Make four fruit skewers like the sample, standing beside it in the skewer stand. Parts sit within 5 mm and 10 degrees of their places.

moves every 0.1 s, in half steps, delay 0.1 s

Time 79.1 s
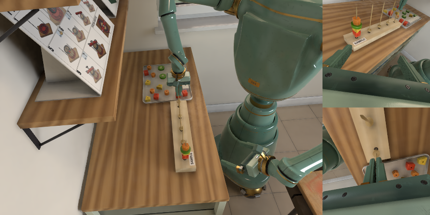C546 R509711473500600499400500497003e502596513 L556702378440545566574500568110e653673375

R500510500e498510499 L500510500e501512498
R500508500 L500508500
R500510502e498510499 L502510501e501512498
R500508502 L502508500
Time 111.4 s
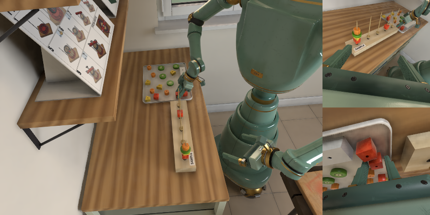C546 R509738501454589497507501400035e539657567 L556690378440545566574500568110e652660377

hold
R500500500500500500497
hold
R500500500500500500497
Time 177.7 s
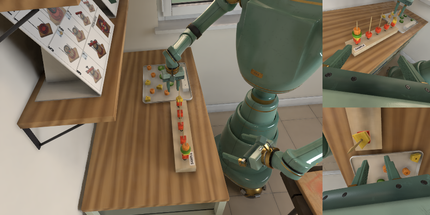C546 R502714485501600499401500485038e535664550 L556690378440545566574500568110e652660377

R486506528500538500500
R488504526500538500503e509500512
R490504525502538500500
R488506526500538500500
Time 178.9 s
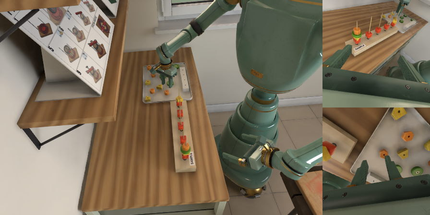C546 R494719501500600499425501566041e539663558 L556690378440545566574500568110e652660377

R489512523502538501500
R491510523502538500500
R491512521500538500500e512506499
R489512521500538500503
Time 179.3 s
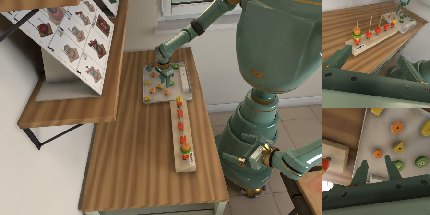C546 R491721506500600499447501585041e541663559 L556690378440545566574500568110e652660377

R489514523500536500500
R489514521500536502496
R489514521500538502497
R489514521500538500500
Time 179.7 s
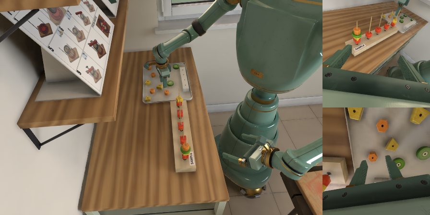C546 R489724510500600499472501596040e543664559 L556690378440545566574500568110e652660377

R491514521500538500497
R489512521500538500500
R489512521500538500500
R491514521500538502500
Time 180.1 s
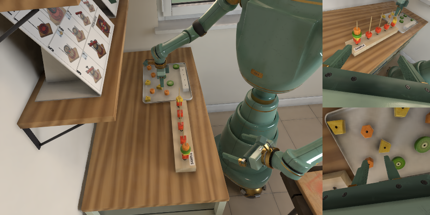C546 R486727515500600499501501600038e544665559 L556690378440545566574500568110e652660377

R491514521500538502500e509510494
R491514521500538500500
R490514519500534500500
R493508512500522500500
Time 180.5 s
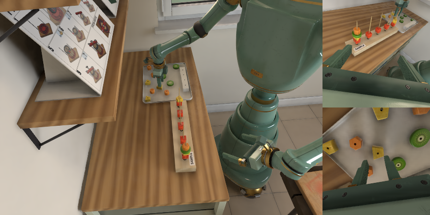C546 R484731520500600500530501595038e545667558 L556690378440545566574500568110e652660377

hold
hold
hold
R499512502500498502503
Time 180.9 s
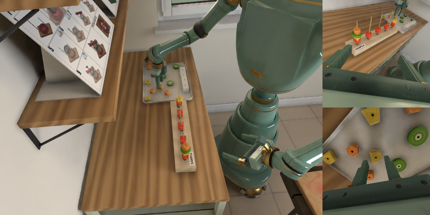C546 R483732521500600500539501592038e545667557 L556690378440545566574500568110e652660377

R495524503
R496530501500498502497
R498528500
R500518502
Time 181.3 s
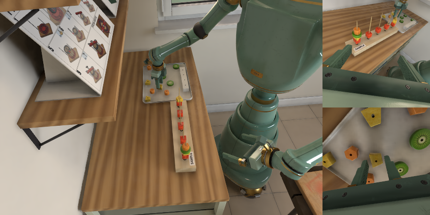C546 R482736521499600500538501593038e545668556 L556690378440545566574500568110e652660377

hold
hold
R500498500500500500497
R500498500500500500497
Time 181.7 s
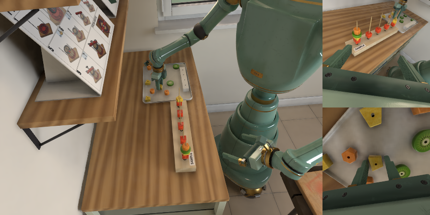C546 R482738522498600500538501593038e545668555 L556690378440545566574500568110e652660377

R500498500500500500497
hold
R500500500500500500497
hold
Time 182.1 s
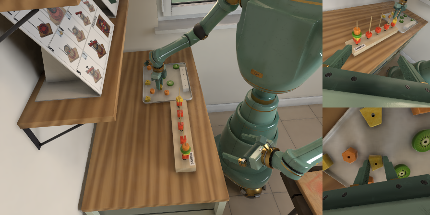C546 R482738521499600500538501593032e545668555 L556690378440545566574500568110e652660377

R502500500500500500497
hold
R500498500500500500497
hold
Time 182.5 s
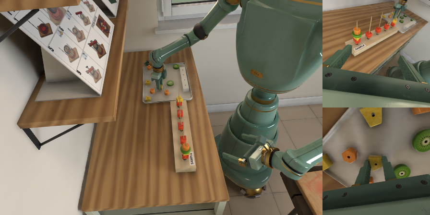C546 R482738521499600500538501593027e545668555 L556690378440545566574500568110e652660377

R500500500500500500497
R500500502500500500497
R500498500500500500497
R500498500500500500497
R502500500500500500497
R502500500500500500497
R500500500500500500497
R500496500500500500497
R500482502500500500497
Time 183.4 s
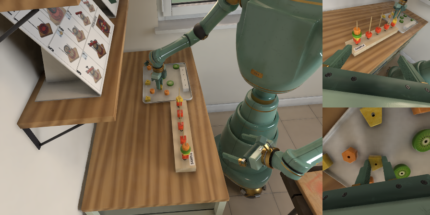C546 R482738521499600500538500593027e545668555 L556690378440545566574500568110e652660377

R500464502500500500497
R503454497500494500497
R507450488500486500497
R509454477500474500497
